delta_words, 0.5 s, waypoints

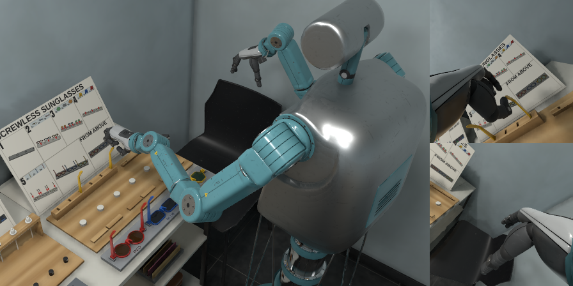R 172 955 1481, 0 100 0, -72 0 69, 96, tips 15 -12 123, 21 106 124, 4 106 125. L -265 1113 1255, -41 87 27, 75 49 -45, 9, tips 18 -29 106, 18 -64 108, 6 -43 74. Base. Camera 1264, 4 65 76, 100 -7 0

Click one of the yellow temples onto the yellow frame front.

R right 0 L left 11 down 26 away 8 tipaway 0i500501500m500500500 B500500500
